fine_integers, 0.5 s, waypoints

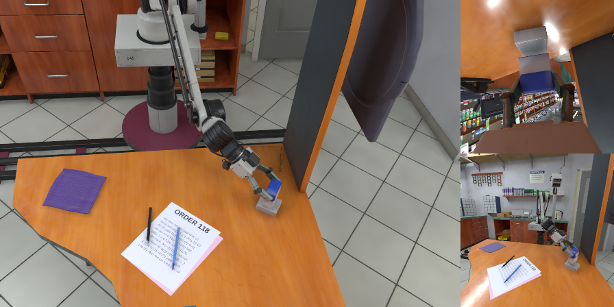R 971 339 856, 45 68 -58, -84 55 -1, 64. Base. Camera 1715 14 1862, -66 15 -73, 15 99 7
97093,33920,85624,-10681,19670,5471,6414,0,0,0

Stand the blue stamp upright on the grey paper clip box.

96928,33867,83908,-10550,19742,5520,4967,1,-22,1
